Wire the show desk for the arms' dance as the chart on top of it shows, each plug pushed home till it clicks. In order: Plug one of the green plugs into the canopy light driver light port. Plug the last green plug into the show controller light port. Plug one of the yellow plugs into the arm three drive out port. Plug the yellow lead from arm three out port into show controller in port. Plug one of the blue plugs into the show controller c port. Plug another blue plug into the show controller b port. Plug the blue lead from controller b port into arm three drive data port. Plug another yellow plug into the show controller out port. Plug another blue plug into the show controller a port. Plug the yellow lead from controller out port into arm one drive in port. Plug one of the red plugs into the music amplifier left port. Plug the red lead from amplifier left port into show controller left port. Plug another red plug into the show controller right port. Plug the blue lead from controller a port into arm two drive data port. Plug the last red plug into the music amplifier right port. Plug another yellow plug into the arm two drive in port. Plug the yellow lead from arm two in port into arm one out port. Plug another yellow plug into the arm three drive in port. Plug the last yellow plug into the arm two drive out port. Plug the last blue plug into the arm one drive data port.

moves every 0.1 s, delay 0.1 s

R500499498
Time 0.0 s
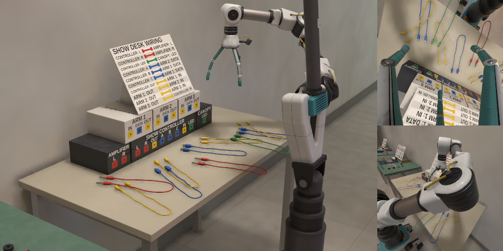C521 R547661828500600500443500418175t500404700i583548700m417548700e632604850

R501496498
R501489497e498504506
R502479497501500501500e497502508
R502470497e495499509
R501465498e494494506
R501468499e494491504
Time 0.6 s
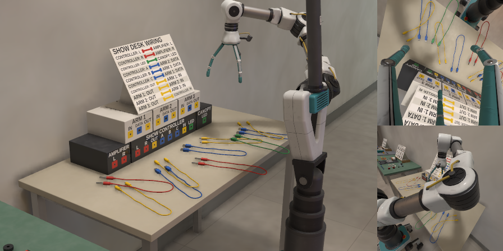C521 R547655827499600500443500418175t500404700i583548700m417548700e631604851

R500471499e495488502
R500474499e496487502
R500473498e496486502
R499472498e495486502
R499472499e494488503
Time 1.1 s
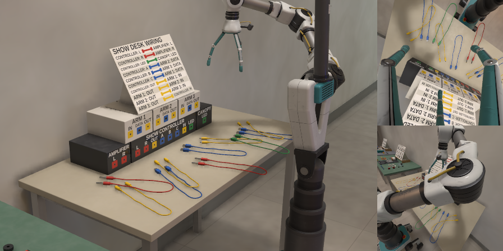C521 R548642827499600500443500418175t500404700i583548700m417548700e628597852

R499476499500500499500e494490504
R499484499e494496505
Re495503505
hold
hold
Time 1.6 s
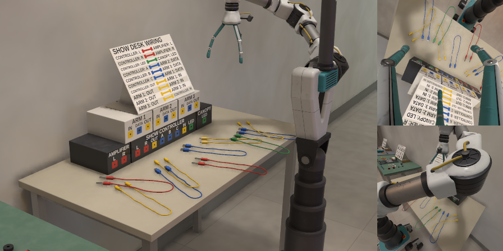C521 R547635828500600500443500418175t500404700i583548700m417548700e625595853

hold
hold
R500498498
R500499498499499500500
R499500495498498501500
R497502491497495502500
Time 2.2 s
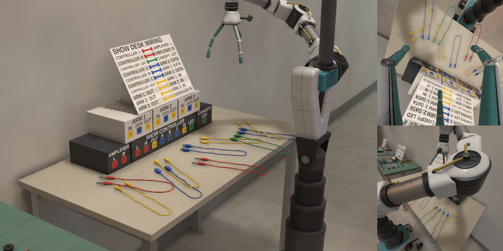C521 R547635828500600500443500418175t500404700i583548700m417548700e625595853

R495503486495492503500e504503502
R492505481493488504500e505503502
R491506476490485506500e506505503
R489507471488482508500e507507504
R488507466486479510500e508509505
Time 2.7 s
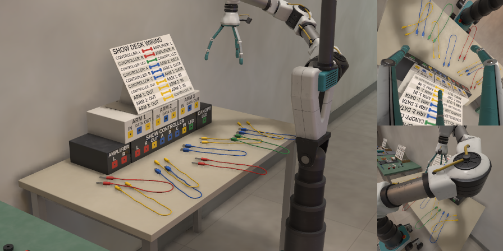C521 R544637821496599490456489411175t500404700i583548700m417548700e626597854

R486506461484477512500e508509505
R485504456482476515500e509512506
R484500452480476517500e509512506
R483496450479476520500e511514507
R482491449478477523500e511515507
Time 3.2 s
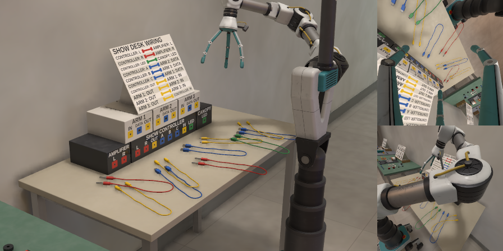C521 R537639803485592464491462408175t500404700i583548700m417548700e628600856

R480487449477478526500e512515507
R478482452476481529500e512517507
R475476457475485532500e515517507
R472472464476490534500e516520508
R469469474477496534500e516518507
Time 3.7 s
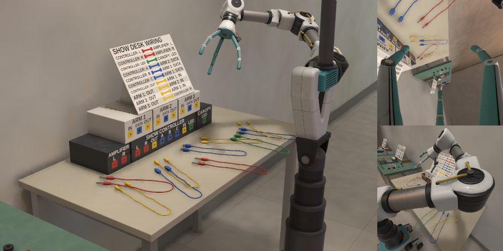C521 R529632783472570434530441425175t500404700i583548700m417548700e631604858

R465469486480502534500e517518507
R462472499483509534500e519520507
R461477511487514533500e517522506
R462482521493518532500e519521506
R465488527499521530500e517522505
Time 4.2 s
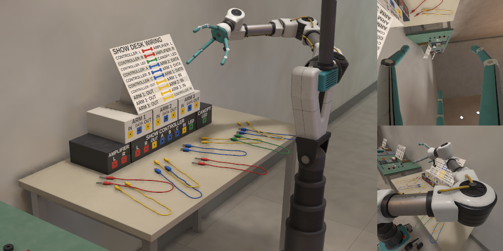C521 R511617778443526422558446439175t500404700i583548700m417548700e638612860

R470492530505523527500e518521505
R476498532511524524500e517524505
R482504534517525520500e516523504
R487511535521525516500e517521503
R493520536524524511500e517520503
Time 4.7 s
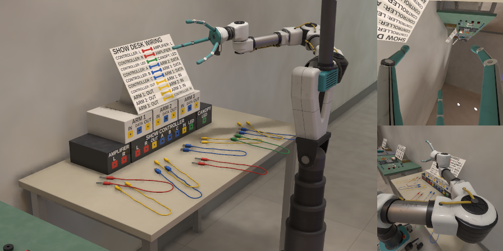C521 R499614791418508443553471420175t500404700i583548700m417548700e642618862

R499529536527522505500e517519502
R505540536530521499500e518520501
R511548533532519492500e515518501
R516554529530517486500e510511500
R518553521521516479500e501504500
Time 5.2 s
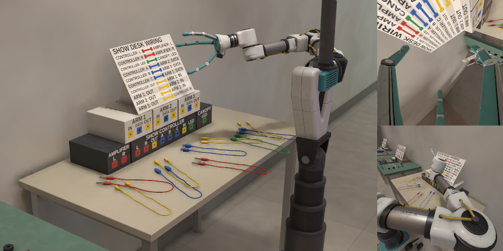C521 R498630810404520478524512404175t500404700i583548700m417548700e649626863

R515545510508517475500e490493500
R511534497492520472500e473484500
R507523486480525472500e461472497
R507513479475528474500e455466493
R511509475477530477500e456463491
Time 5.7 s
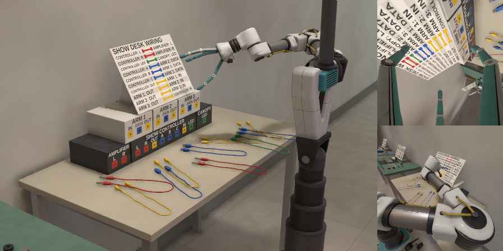C521 R503647815413549499506510401175t500404700i583548700m417548700e642623862

R515506475481530479500e459461488
R519504478485530481500e463461486
R523502480488529483500e468462484
R526501483492528484500
R528499485495527486500
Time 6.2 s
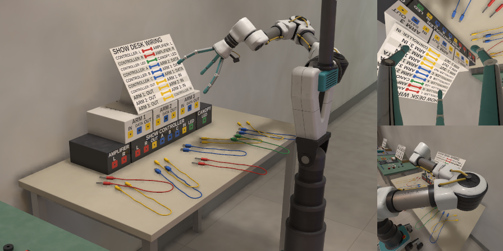C521 R512652806437576516460486409175t500404700i583548700m417548700e622604856

R528498487498525488500
R528496489500522490500
R526495491502520491500
R524494493503517493500
R520494494503515494500
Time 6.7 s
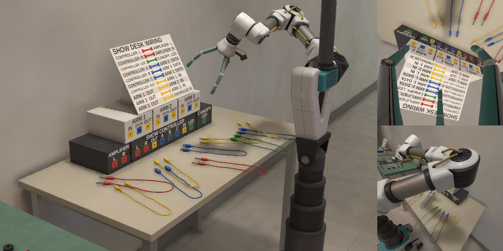C521 R524652803457584532432493427175t500404700i583548700m417548700e614593849

R517494496503512495500
R514495497503510496500
R510496497503507497500
R506497497
R503498498
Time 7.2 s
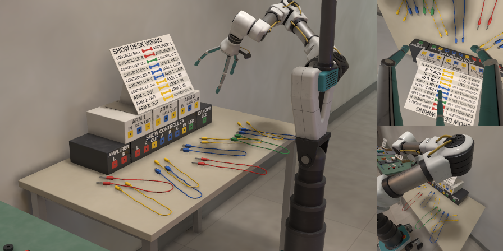C521 R531651803467585541421499438175t500404700i583548700m417548700e611588845

R501498499500501500500
hold
hold
R500499498
hold
hold
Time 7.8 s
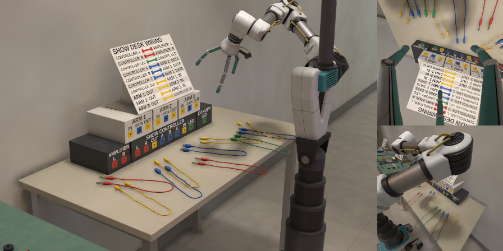C521 R531650803468585542420500440175t500404700i583548700m417548700e610588845

R501499497
R501498496
hold
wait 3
B499503500
B498510500
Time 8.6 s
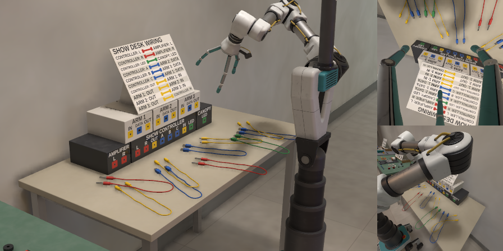C521 R532650803468585542420500440175t500404700i583548700m417548700e610587844

B497521500
B495532500
B493541500
B491549500
B490556499
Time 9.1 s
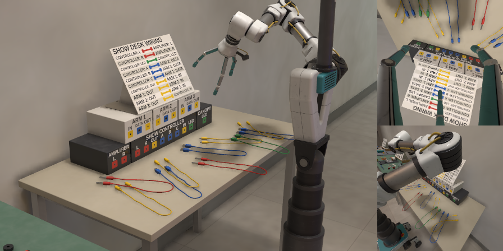C521 R527650793468585542420499440175t500404700i583548700m417548700e603587832

B489562499
B489566500
B488569500
B488571500
B488572500
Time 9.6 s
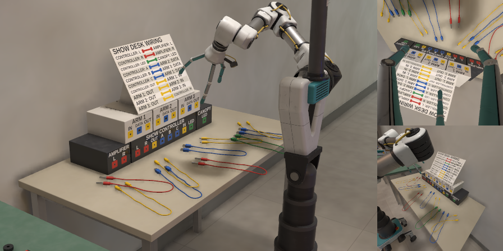C521 R513650762468585542420500440175t500404700i583548700m417548700e590587803

B488571500
B488568499
B489564499
B490558500
B491551500
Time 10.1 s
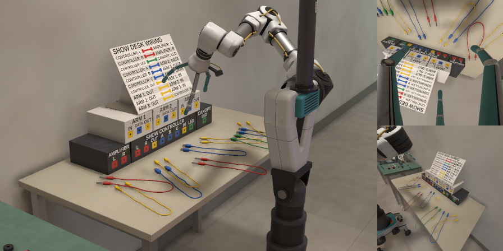C521 R496650727468585542420500440175t500404700i583548700m417548700e574587767

B492543500
B494534500
B496525500
B498515500
hold
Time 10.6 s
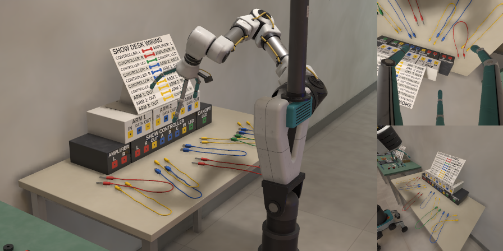C521 R488650710468585542420500440175t500404700i583548700m417548700e567588752

hold
hold
hold
hold
hold
